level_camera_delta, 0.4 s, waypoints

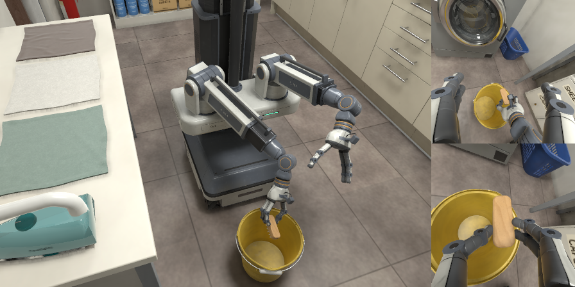R 225 1098 619, -21 78 -59, -86 -44 -26, 29, tips 0 -23 145, 12 23 146, -12 23 146. L 390 827 654, -34 55 -76, -90 -43 9, 126, tips 0 75 145, 12 -74 147, -12 -74 147. Camera 1483, 0 72 69, 100 0 0

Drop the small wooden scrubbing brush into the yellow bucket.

R501613512513482472485t500531485i500473488m500473489 L500500500
